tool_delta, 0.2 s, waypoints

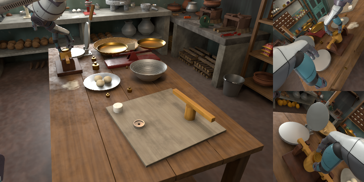R -479 472 1328, 1 100 -1, 66 0 75, 41, tips 22 27 153, 30 88 154, 6 89 155. L -680 395 1529, 0 100 0, -99 0 11, 90, tips 21 -3 153, 30 -113 155, 6 -113 155. Base. Camera 1397, 0 52 86, 100 0 0

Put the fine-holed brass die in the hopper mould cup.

R500500500500500500499t499499500i500500500 L500500500500500500501i500500500m500500500 B500500500
